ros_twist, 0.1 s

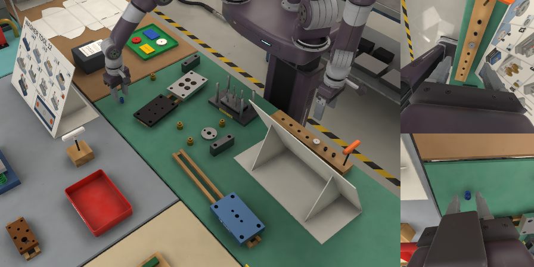R 575 -288 891, 0 0 -100, -99 -15 0, 39. L 142 360 1032, 0 0 -100, 99 10 0, 72. Base. Camera 1082 843 1974, -43 -52 -74, -78 63 0

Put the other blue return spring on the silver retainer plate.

right_twist: {linear: {x: 0.001, y: 0.003, z: -0.053}, angular: {x: 0.00, y: 0.00, z: 0.00}}
right_gripper: {position: 0.039}
left_twist: {linear: {x: 0.000, y: 0.000, z: 0.000}, angular: {x: 0.00, y: 0.00, z: 0.00}}
left_gripper: {position: 0.072}
cmd_vel: {linear: {x: 0.000, y: 0.000}, angular: {z: 0.00}}
